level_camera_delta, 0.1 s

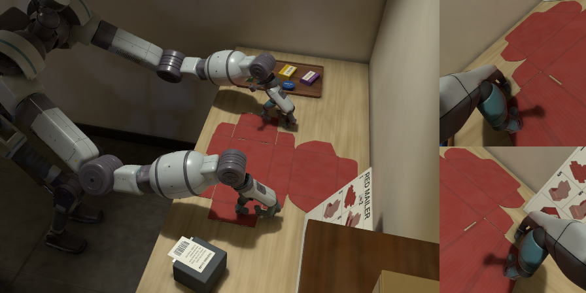R 138 1171 955, -14 99 1, 99 14 -6, 27, tips 24 25 134, 25 91 135, 8 55 93. L 250 1172 1430, -13 99 6, -91 -14 38, 27, tips 24 -26 133, 25 -92 135, 8 -55 93. Base. Camera 1979, 1 67 74, 100 -2 0

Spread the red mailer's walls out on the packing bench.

R492504503500500500501t500500500i500500500m500500500 L491504504500500500501t500500500i500500500m500500500 B500500500
